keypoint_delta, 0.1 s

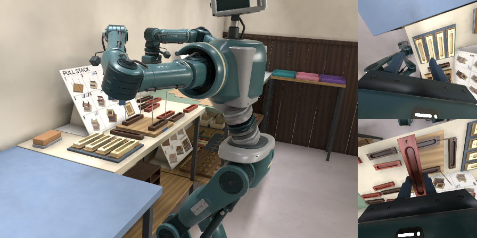R -110 281 1425, 0 100 0, -38 0 -92, 30. L -193 268 1027, 0 100 0, -61 0 79, 66. Base. Camera 493, 2 30 95, 100 -6 0

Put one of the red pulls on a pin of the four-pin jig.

R500504515497501492504501511 L500500500 B500500500
